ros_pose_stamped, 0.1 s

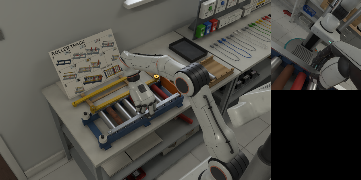R 550 8 99, 0 0 -100, -100 1 0, 13, tips 22 50 176, 34 85 177, 9 85 177, -15 61 79, -31 60 72. Base. Camera -125 565 1106, 58 -42 -70, -59 -81 0
pose: {position: {x: 0.5497, y: 0.0078, z: 0.0986}, orientation: {x: 0.704, y: -0.710, z: 0.000, w: 0.001}}
gripper: {position: 0.0134}
thumb: {thumb_x: 0.0216, thumb_y: 0.0502, thumb_z: 0.1757}
index: {index_x: 0.0342, index_y: 0.0847, index_z: 0.1774}
middle: {middle_x: 0.0090, middle_y: 0.0851, middle_z: 0.1770}
ring: {ring_x: -0.0146, ring_y: 0.0610, ring_z: 0.0790}
little: {little_x: -0.0314, little_y: 0.0596, little_z: 0.0716}
base: {forward: 0.0000, left: 0.0000, turn_left: 0.000}

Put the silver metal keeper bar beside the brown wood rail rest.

pose: {position: {x: 0.5501, y: 0.0074, z: 0.1068}, orientation: {x: 0.704, y: -0.710, z: 0.000, w: 0.001}}
gripper: {position: 0.0000}
thumb: {thumb_x: 0.0266, thumb_y: 0.0890, thumb_z: 0.1587}
index: {index_x: 0.0305, index_y: 0.0650, index_z: 0.1695}
middle: {middle_x: 0.0078, middle_y: 0.0672, middle_z: 0.1681}
ring: {ring_x: -0.0144, ring_y: 0.0617, ring_z: 0.0792}
little: {little_x: -0.0308, little_y: 0.0597, little_z: 0.0717}
base: {forward: 0.0002, left: 0.0000, turn_left: 0.000}
